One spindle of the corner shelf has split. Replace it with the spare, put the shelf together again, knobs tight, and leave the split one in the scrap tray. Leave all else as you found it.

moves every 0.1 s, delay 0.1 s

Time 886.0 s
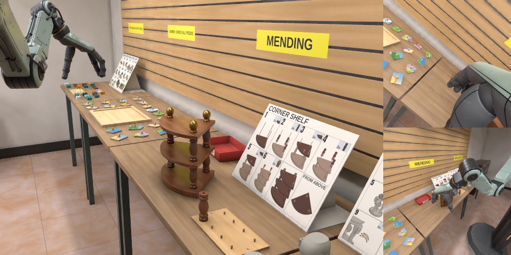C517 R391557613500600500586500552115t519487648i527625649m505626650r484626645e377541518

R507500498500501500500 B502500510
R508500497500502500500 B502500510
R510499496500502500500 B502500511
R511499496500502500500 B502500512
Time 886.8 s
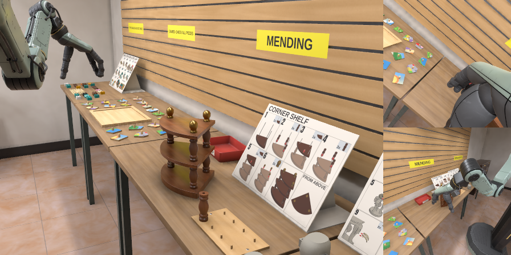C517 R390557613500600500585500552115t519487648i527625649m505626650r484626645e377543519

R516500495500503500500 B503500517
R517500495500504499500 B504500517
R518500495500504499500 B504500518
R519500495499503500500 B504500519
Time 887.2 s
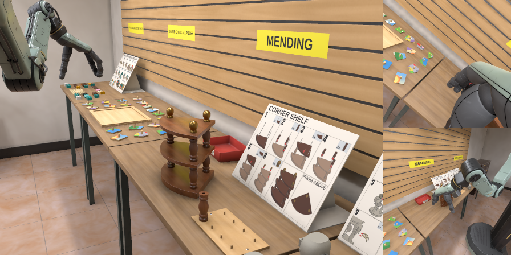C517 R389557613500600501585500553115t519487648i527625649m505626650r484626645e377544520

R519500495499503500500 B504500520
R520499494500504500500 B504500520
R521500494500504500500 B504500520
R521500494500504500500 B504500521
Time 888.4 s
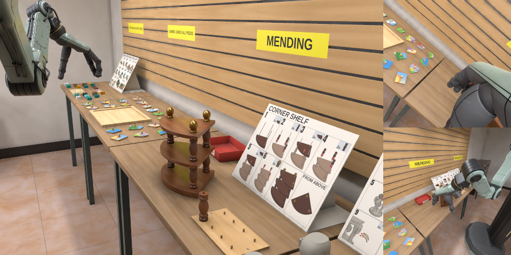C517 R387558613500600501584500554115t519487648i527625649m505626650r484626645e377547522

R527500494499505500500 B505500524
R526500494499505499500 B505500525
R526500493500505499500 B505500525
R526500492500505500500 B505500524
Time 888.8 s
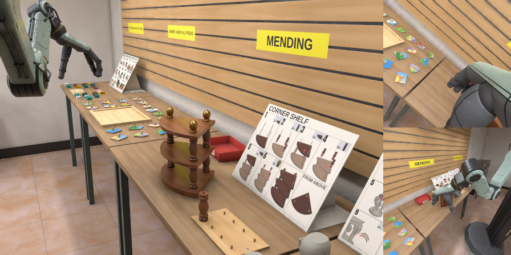C517 R388557613500600500584500554115t519487648i527625649m505626650r484626645e377549523

R526500492500505500500 B505500524
R527500493500505500500 B505500525
R526500494500505500500 B505500525
R526500494500505499500 B505500524
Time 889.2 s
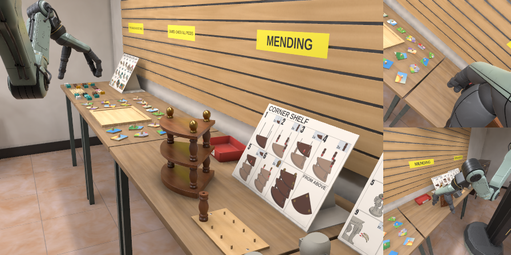C517 R388557613499600500584500554115t519487648i527625649m505626650r484626645e378550524

R526500493500505499500 B505500523
R526500493500505500500 B505500523
R526500493500505500500 B505500524
R525500493500505500500 B505500524
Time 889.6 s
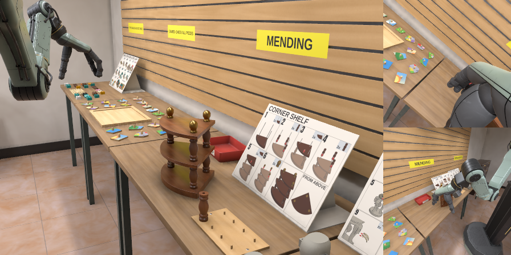C517 R388557613500600501584500554115t519487648i527625649m505626650r484626645e378552525

R525500493499505499500 B504500523
R525500494499505499500 B504500522
R525499494500505500500 B505500521
R525499494500505500500 B505500521
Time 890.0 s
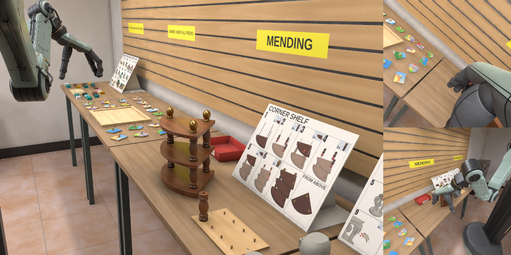C517 R389558613500600500585500553115t519487648i527625649m505626650r484626645e378553526

R523500494500504500500 B504500521
R522501494500504500500 B504500520
R522500494500504499500 B504500519
R522500494500504499500 B504500519
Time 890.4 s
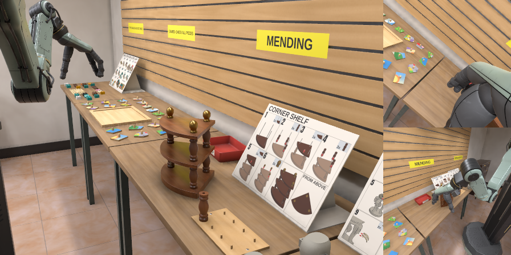C517 R390557613499600500585500553115t519487648i527625649m505626650r484626645e378554527

R521500495500504500500 B503500519
R520500495500504500500 B503500518
R519499495500504500500 B504500516
R519500495500504500500 B504500515
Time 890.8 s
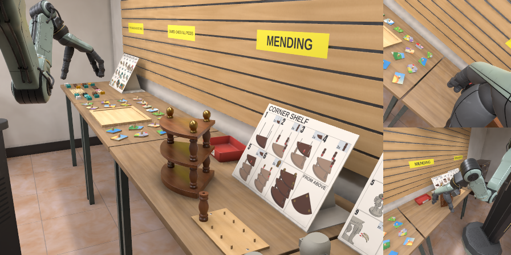C517 R390557613500600500585500553115t519487648i527625649m505626650r484626645e378555527

R519501495500504500500 B503500515
R517500496499503499500 B502500514
R516499496500503499500 B503500513
R515500496500503500500 B503500513
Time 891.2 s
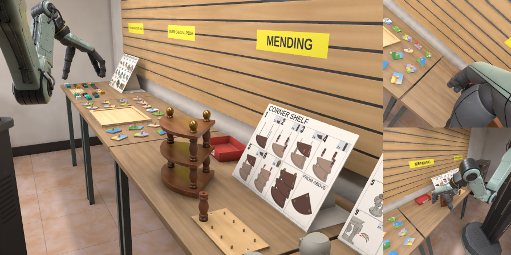C517 R392558613500600500585500552115t519487648i527625649m505626650r484626645e378555528

R514501497500502500500 B502500512
R513501497500502500500 B502500510
R513500496500503500500 B502500509
R512499497 B502500509
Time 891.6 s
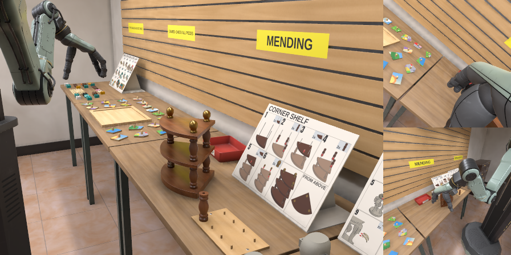C517 R393558613500600500586500552115t519487648i527625649m505626650r484626645e378556528

R510500498500502499500 B501500508
R509500498 B501500506
R508500498500501500500 B501500505
R508500499500502500500 B501500504
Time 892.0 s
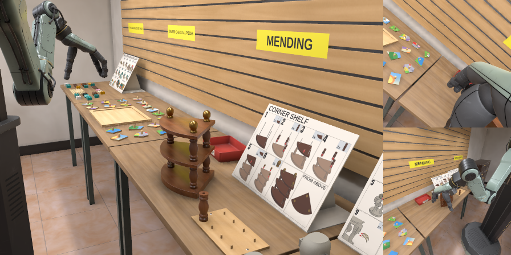C517 R394558613500600500586500551115t519487648i527625649m505626650r484626645e378556528

R506500499 B501500504
R504500499
R503500499
R503500499500501500500
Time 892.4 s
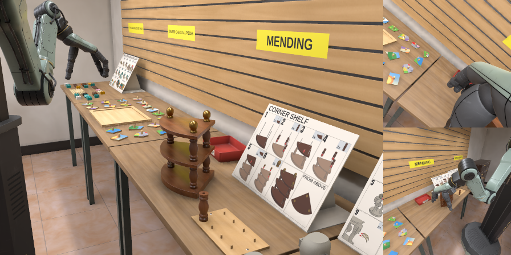C517 R395558613500600500586500551115t519487648i527625649m505626650r484626645e379556529

R503500500
R503500500
hold
hold
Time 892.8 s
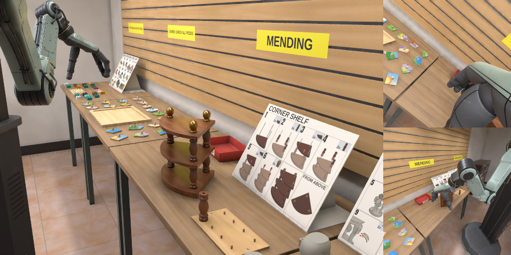C517 R396558613500600500587500550115t519487648i527625649m505626650r484626645e379556529

hold
R500498500
R500493500e500493500
R500485500e500484499
R500478500e500479500
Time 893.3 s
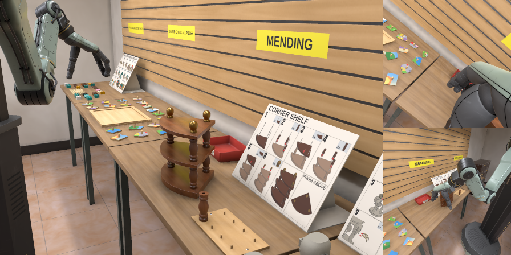C517 R396556613500600500587500550115t519487648i527625649m505626650r484626645e379555529

R500474499e500478503
R500475500e500479503
R500480500e500480501
R500483500e500481499
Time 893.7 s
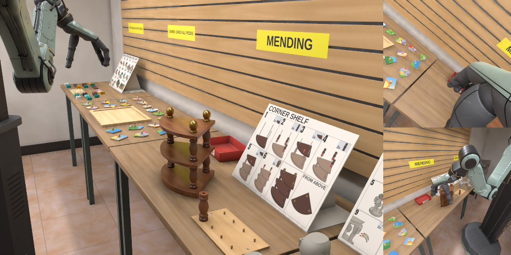C517 R396545613500600500587500550115t519487648i527625649m505626650r484626645e379546530

R500481500e500481499
R500481500e500480499
R500486500e501482496
hold
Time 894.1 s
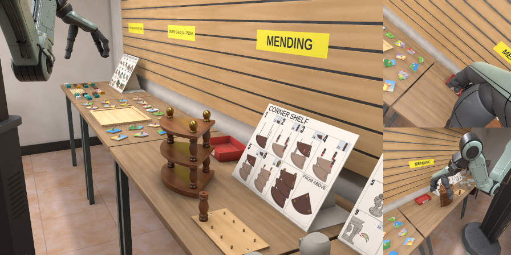C517 R396537613500600500587500550115t519487648i527625649m505626650r484626645e379537530

hold
R500500500
hold
hold
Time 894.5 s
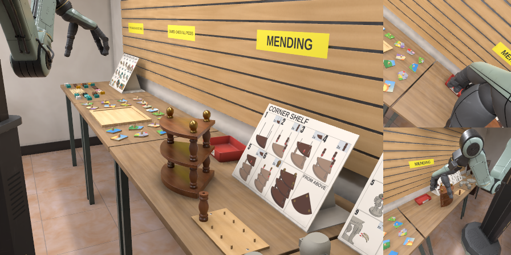C517 R396536613500600500587500550115t519487648i527625649m505626650r484626645e379535529

hold
Rr500498500
Ri502500500m501500500r500477500
Ri503500500m502500500r501439484
Rm503500500r502428449
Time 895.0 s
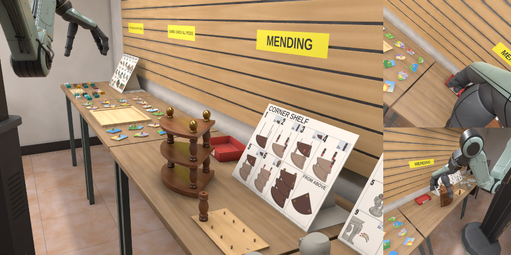C517 R396536613500600500587500550115t519487648i528625649m506626650r484611646e379535529

Rr502452438
Rr502484454
Rr501501484
Rr501500495
